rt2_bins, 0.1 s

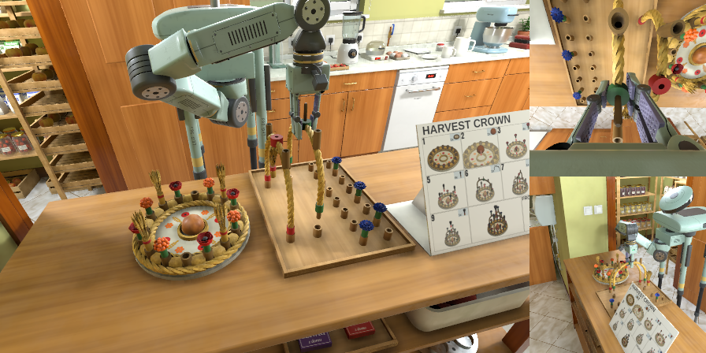R 568 149 247, 0 0 -100, 0 -100 0, 27. Base. Camera 1172 -81 522, -82 17 -54, 23 97 -4

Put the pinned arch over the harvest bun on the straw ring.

0 132 130 136 128 128 124 216 128 128 128
